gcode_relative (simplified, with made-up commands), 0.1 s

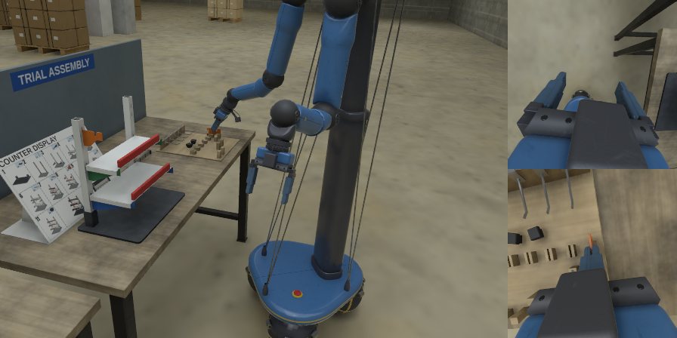R 334 -609 800, 43 -25 -87, -50 -87 0, 2. L 378 513 1007, 24 25 -94, 77 -64 3, 94. Base. Camera 683 1439 1537, -25 -87 -42, -97 25 4

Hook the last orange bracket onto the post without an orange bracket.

T1 G91 G1 X1.1 Y0.9 Z12.0 A0.0 B0.0 C0.0 S0.0
